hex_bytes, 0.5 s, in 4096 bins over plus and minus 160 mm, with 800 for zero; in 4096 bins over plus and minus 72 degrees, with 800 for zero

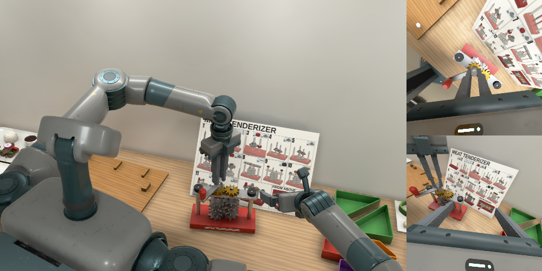R 270 941 1074, -14 54 83, 99 0 17, 128. L 75 977 1181, 0 100 0, 76 0 65, 18. Base. Camera 1169, 1 57 82, 100 -2 0

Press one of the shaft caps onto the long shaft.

8008008008008008000007FC7FE81C800800800FFF800800800
